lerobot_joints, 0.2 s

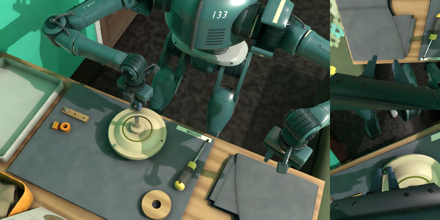R joints 72 40 -82 126 -103 96 95, 331 -115 75, -1 0 -100, 16 99 -1, 14. L joints 104 75 -95 110 -83 97 -159, 401 363 191, 0 0 -100, -26 -97 0, 40. Torso joints 332. Base. Camera 938 228 1104, -51 -20 -83, -42 91 4
{"right_j1.pos": 71.6, "right_j2.pos": 39.5, "right_j3.pos": -81.8, "right_j4.pos": 126.4, "right_j5.pos": -102.8, "right_j6.pos": 95.6, "right_j7.pos": 94.5, "right_grip.pos": 13, "left_j1.pos": 104.0, "left_j2.pos": 74.6, "left_j3.pos": -94.6, "left_j4.pos": 110.4, "left_j5.pos": -83.2, "left_j6.pos": 97.0, "left_j7.pos": -158.8, "left_grip.pos": 37, "t1.pos": 331.8, "forward.pos": 0.0, "left.pos": 0.0, "turn_left.pos": 0.0}

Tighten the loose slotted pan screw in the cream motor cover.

{"right_j1.pos": 74.2, "right_j2.pos": 40.1, "right_j3.pos": -84.4, "right_j4.pos": 126.7, "right_j5.pos": -101.8, "right_j6.pos": 94.0, "right_j7.pos": 68.2, "right_grip.pos": 22, "left_j1.pos": 104.0, "left_j2.pos": 74.5, "left_j3.pos": -94.6, "left_j4.pos": 110.3, "left_j5.pos": -83.2, "left_j6.pos": 97.1, "left_j7.pos": -158.8, "left_grip.pos": 37, "t1.pos": 331.1, "forward.pos": 0.0, "left.pos": 0.0, "turn_left.pos": 0.0}
